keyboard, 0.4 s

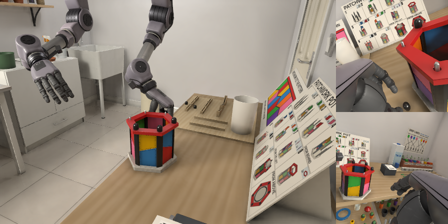R -334 243 702, 46 89 -2, 43 -24 -87, 96, tips 15 -12 123, 26 105 124, 5 106 125, -16 106 122, -40 102 103. L -18 365 728, -5 98 -20, -97 0 23, 14, tips 15 -26 124, 22 -67 125, 5 -44 74, -11 -40 66, -27 -37 59. Base. Camera 426, 1 39 92, 100 -2 0

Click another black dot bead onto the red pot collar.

L> a3 f2
